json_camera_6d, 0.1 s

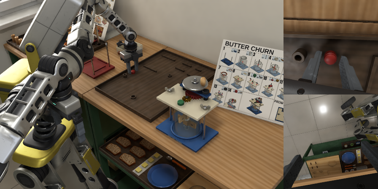R -212 100 989, 7 81 58, -71 -37 60, 110. L -47 -132 1818, 7 81 58, 83 -37 41, 34. Base. Camera 970, -7 -81 -58
{"right": {"position": [-0.212, 0.100, 0.989], "rotation": [-0.702, 0.452, -0.551, -0.709, -0.367, 0.603], "gripper": 0.110}, "left": {"position": [-0.047, -0.132, 1.818], "rotation": [-0.547, -0.451, 0.705, 0.834, -0.367, 0.413], "gripper": 0.034}, "base": [0.000, 0.000, 0.000]}

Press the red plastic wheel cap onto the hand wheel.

{"right": {"position": [-0.212, 0.100, 0.989], "rotation": [-0.702, 0.452, -0.551, -0.709, -0.366, 0.603], "gripper": 0.110}, "left": {"position": [-0.047, -0.128, 1.821], "rotation": [-0.548, -0.452, 0.704, 0.834, -0.368, 0.412], "gripper": 0.034}, "base": [0.000, 0.000, 0.000]}
